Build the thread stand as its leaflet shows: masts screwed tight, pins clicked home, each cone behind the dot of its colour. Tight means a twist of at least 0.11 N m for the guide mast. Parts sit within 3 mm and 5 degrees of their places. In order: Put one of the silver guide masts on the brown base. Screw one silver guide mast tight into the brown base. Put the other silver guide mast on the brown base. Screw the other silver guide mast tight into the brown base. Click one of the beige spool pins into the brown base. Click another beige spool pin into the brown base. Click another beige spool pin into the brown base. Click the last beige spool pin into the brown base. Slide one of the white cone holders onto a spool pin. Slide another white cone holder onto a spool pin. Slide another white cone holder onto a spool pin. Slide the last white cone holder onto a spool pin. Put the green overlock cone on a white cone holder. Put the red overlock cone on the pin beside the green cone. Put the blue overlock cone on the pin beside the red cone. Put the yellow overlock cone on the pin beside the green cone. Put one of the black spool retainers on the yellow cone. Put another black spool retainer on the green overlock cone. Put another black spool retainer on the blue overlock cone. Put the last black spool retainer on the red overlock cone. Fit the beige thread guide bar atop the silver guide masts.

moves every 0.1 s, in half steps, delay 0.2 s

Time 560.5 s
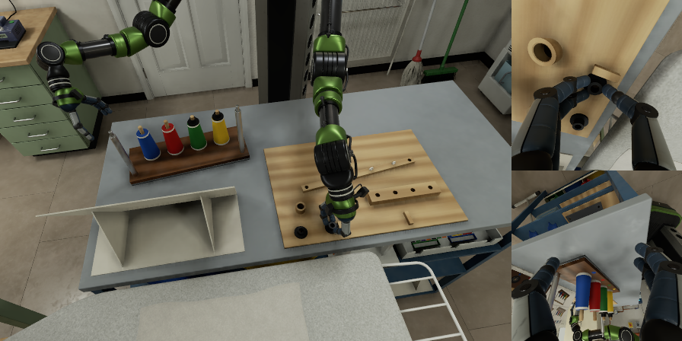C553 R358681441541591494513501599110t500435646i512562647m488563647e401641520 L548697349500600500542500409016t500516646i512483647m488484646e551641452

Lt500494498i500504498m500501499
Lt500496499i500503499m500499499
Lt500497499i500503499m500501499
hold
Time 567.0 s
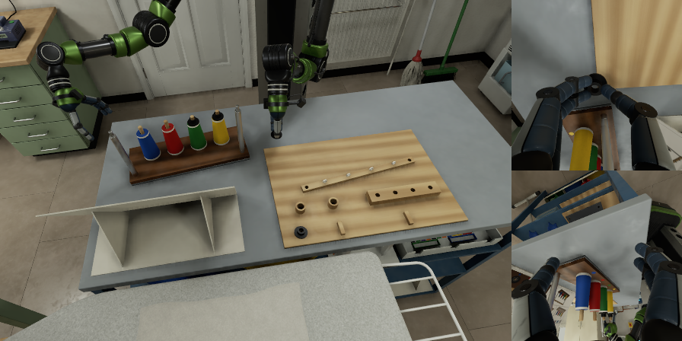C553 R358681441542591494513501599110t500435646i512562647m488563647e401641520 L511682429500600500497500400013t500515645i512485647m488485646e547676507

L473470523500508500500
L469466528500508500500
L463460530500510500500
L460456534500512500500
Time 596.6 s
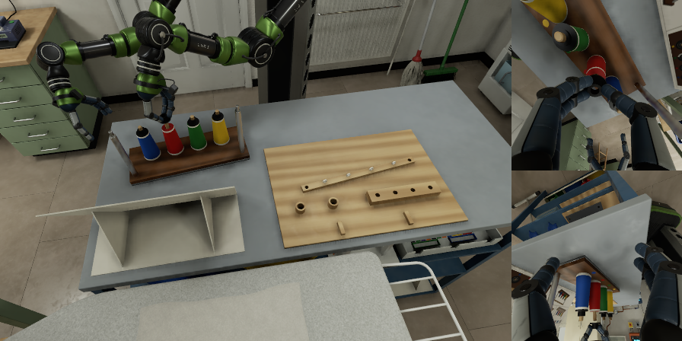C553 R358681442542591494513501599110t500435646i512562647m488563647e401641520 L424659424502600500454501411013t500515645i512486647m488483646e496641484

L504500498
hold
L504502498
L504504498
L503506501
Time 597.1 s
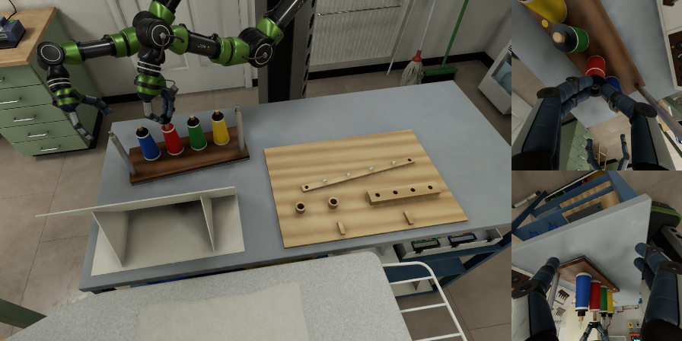C553 R358681442542591494513501599110t500435646i512562647m488563647e401641520 L424659424502600500454501411013t500515645i512486647m488483646e496641484

L503506501
L503504503
L503502503
hold
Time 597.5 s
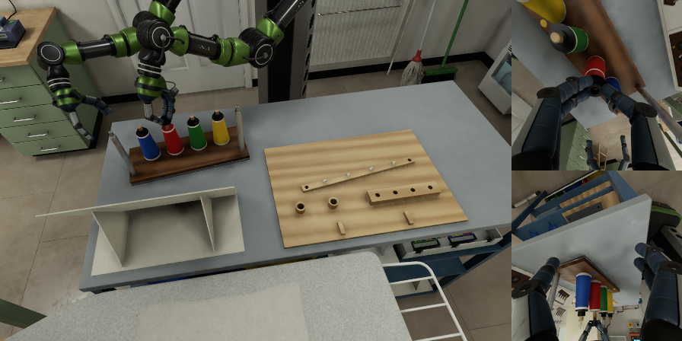C553 R358681442542591494513501599110t500435646i512562647m488563647e401641520 L424660424502600500454501411013t500515645i512486647m488483646e496641484

hold
L503500501
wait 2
L504500500
L503502501
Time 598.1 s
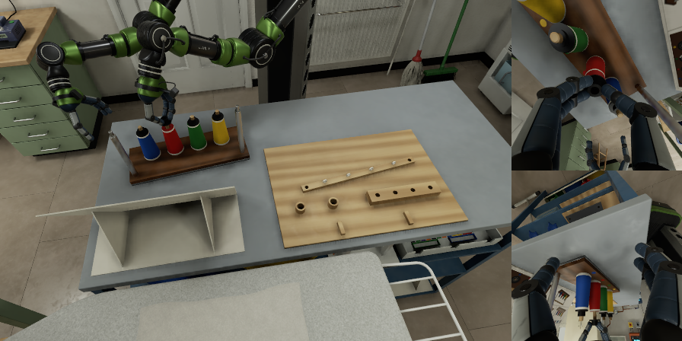C553 R358681442542591494513501599110t500435646i512562647m488563647e401641520 L424661424502600500454501411013t500515645i512486647m488483646e496641484

L503504501
L503506501
L503508503
L505512502
L504514500
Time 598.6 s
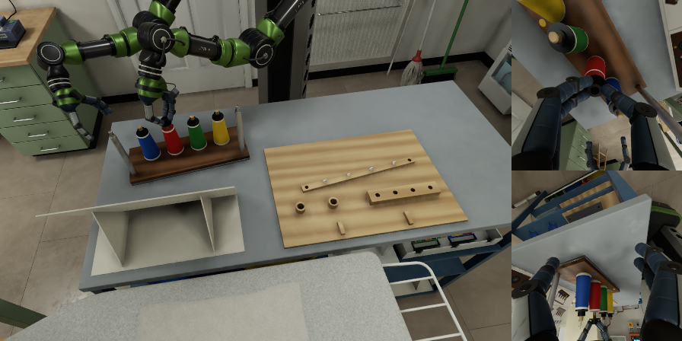C553 R358681442542591494513501599110t500435646i512562647m488563647e401641520 L424662424502600500454501411013t500515645i512486647m488483646e497642485

L504516500
L504516500
L503514501
L503510501
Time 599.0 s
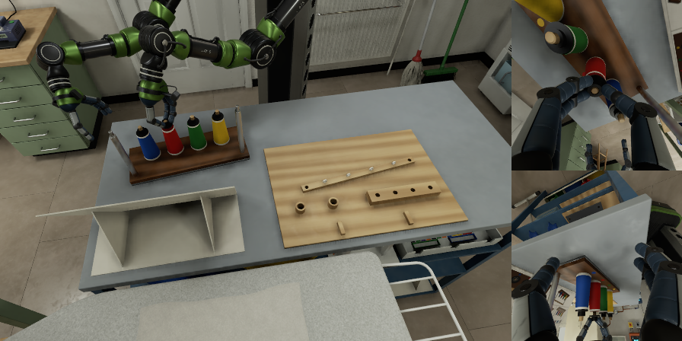C553 R358681442542591494513501599110t500435646i512562647m488563647e401641520 L424665424502600500454501411013t500515645i512486647m488483646e497643485

L503508501
hold
L503504503
hold
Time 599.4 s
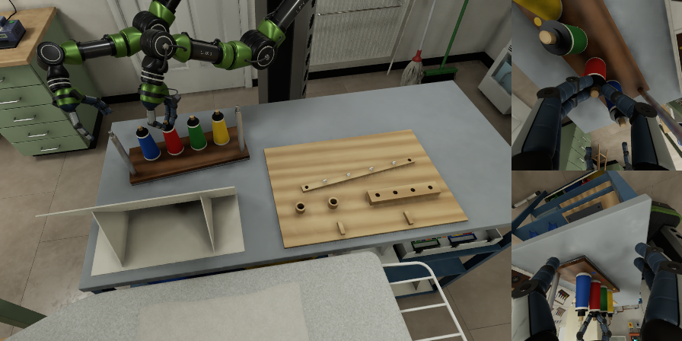C553 R358681442542591494513501599110t500435646i512562647m488563647e401641520 L424667424502600500454501411013t500515645i512486647m488483646e498643485

hold
Li500503499
L503502501t500496499i500504498
Lt500495499m500505499
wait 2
Lt500498499i500502499m500503499
Lt500500499i500501500m500500499
Lt500502500i500499500m500498500
Lt500503500i500497500m500497500
L504502500t500504500i500496500m500496500
Lt500506500i500493500m500493500
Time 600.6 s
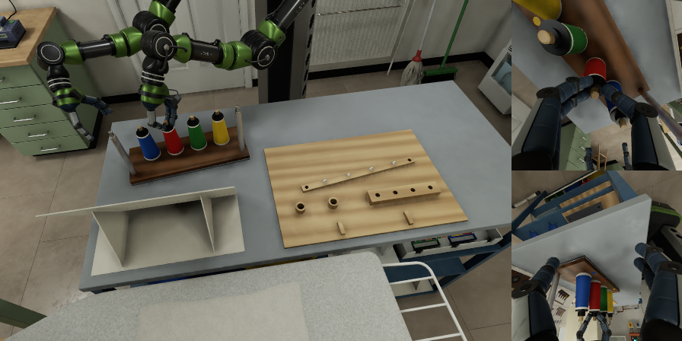C553 R358681442542591494513501599110t500435646i512562647m488563647e401641520 L424667424501600500454500411015t500516645i512486646m488483646e498644485

Li500492500m500492501
Li500492501m500492501
Li500493501
Lt500501500m500494501
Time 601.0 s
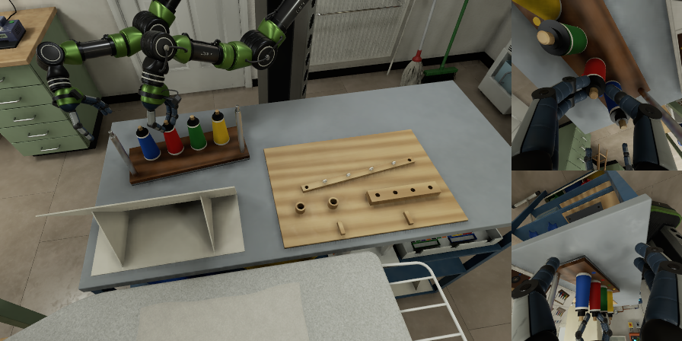C553 R358681442542591494513501599110t500435646i512562647m488563647e401641520 L424667424501600500454501411026t500522645i512480646m488478646e498644485

L503498503t500503500i500494501m500493501
L502494504m500494502
L502486504
L501472502i500499500m500502500
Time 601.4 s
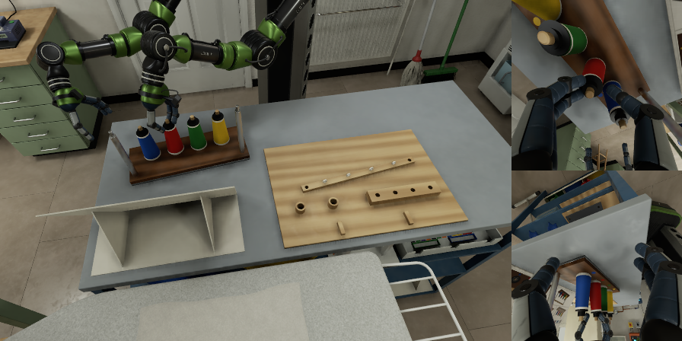C553 R358681442542591494513501599110t500435646i512562647m488563647e401641520 L425667424502600500454501411035t500525645i512474647m488471647e498644485

L503468501i500503500m500506499
L503474501m500506499
Li500503500
Lm500502500
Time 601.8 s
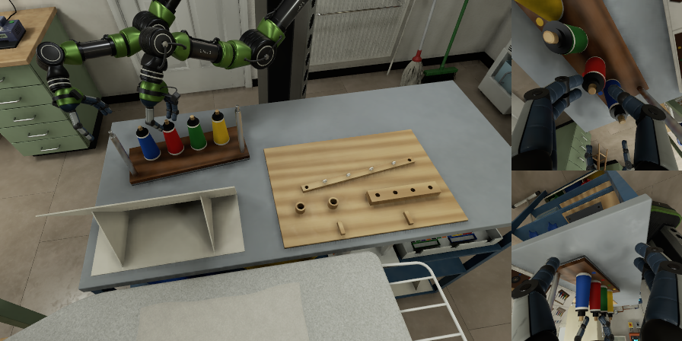C553 R358681442542591494513501599110t500435646i512562647m488563647e401641520 L424663424502600500454501411034t500525645i512474647m488474647e497642485

hold
hold
L503506503
L503514503
L503520503
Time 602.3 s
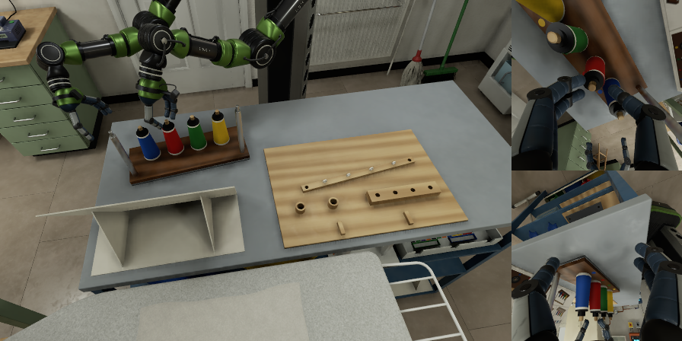C553 R358681442542591494513501599110t500435646i512562647m488563647e401641520 L424663424502600500454501411033t500525645i512476647m488476647e497642485

L503520501
L501514497
L500508496
L499502494
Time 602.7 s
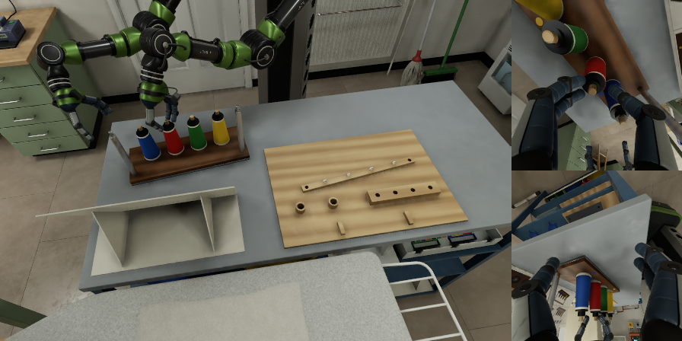C553 R358681442542591494513501599110t500435646i512562647m488563647e401641520 L424666424502600500454501411033t500525645i512476647m488476647e498643485

L499500494
L499498494
L501498493
hold
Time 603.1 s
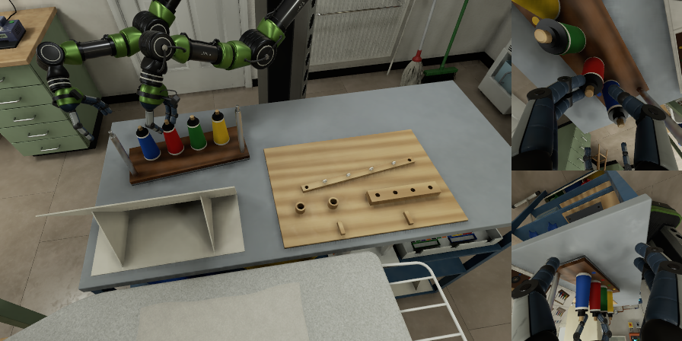C553 R358681442542591494513501599110t500435646i512562647m488563647e401641520 L424667423502600500454501411033t500525645i512476647m488476647e497642485

L501500497
hold
hold
Lm500501500
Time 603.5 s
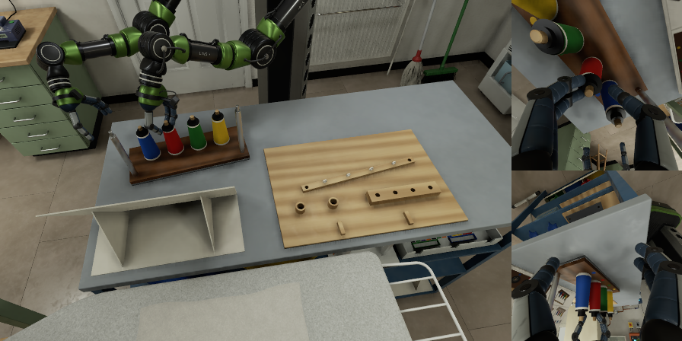C553 R358681442542591494513501599110t500435646i512562647m488563647e401641520 L423667422502600500454501411033t500525645i512476647m488475647e497642484

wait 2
L506496504
L508492507
L509484511
L508476512m500499500
L507462510
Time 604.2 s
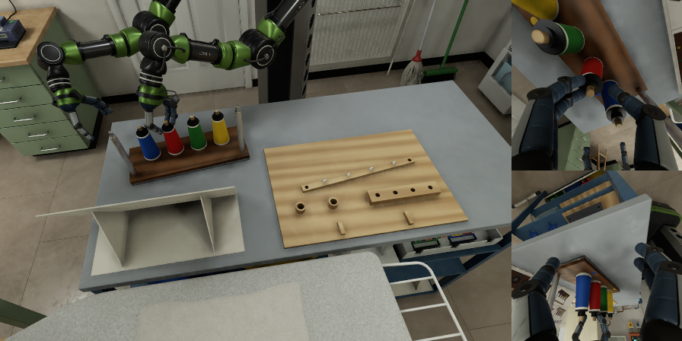C553 R358681441542591494513501599110t500435646i512562647m488563647e401641520 L424665423501600500454501411032t500525645i512476647m488476647e497642485

L506454508i500499500
L510452508500498500500
L518458516501494502500t500501500
L536466525501492502500
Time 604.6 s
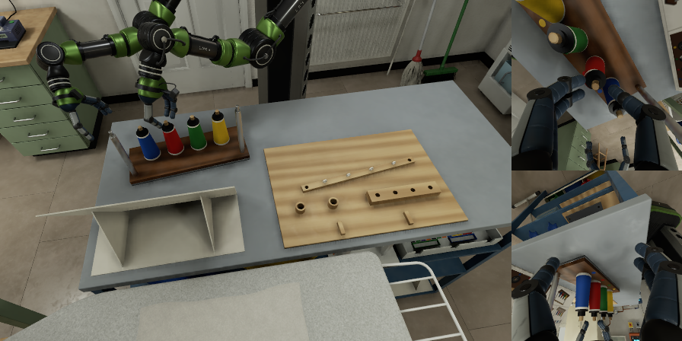C553 R358681442542591494513501599110t500435646i512562647m488563647e401641520 L425659424501600500455500411033t500525645i512475647m488475647e496641484

L552474538501490502500t500501500i500499500m500499500
L567484542501488502500t500501500
L571490545501488502500
L566494538
